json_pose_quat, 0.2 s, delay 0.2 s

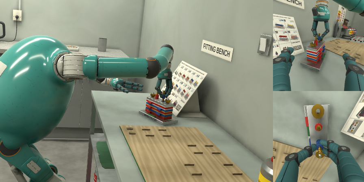R 631 -168 143, 3 -4 -100, 100 8 3, 7, tips 0 -12 144, 12 11 146, -12 12 146. L 556 10 129, 42 -90 -9, -91 -42 0, 126, tips 0 75 145, 12 -74 147, -12 -74 147. Base. Camera -487 -1551 583, 55 80 -24, 84 -54 11
{"right": {"position": [0.631, -0.168, 0.143], "rotation": [0.025, 0.680, 0.733, -0.004], "gripper": 0.007, "thumb": [0.000, -0.012, 0.144], "index": [0.012, 0.011, 0.146], "middle": [-0.012, 0.012, 0.146]}, "left": {"position": [0.556, 0.010, 0.129], "rotation": [0.362, 0.622, -0.398, 0.569], "gripper": 0.126, "thumb": [0.000, 0.075, 0.145], "index": [0.012, -0.074, 0.147], "middle": [-0.012, -0.074, 0.147]}, "base": [0.000, 0.000, 0.000]}

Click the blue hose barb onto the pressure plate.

{"right": {"position": [0.631, -0.168, 0.141], "gripper": 0.000, "thumb": [0.000, 0.008, 0.134], "index": [0.012, -0.004, 0.139], "middle": [-0.012, -0.007, 0.138]}}
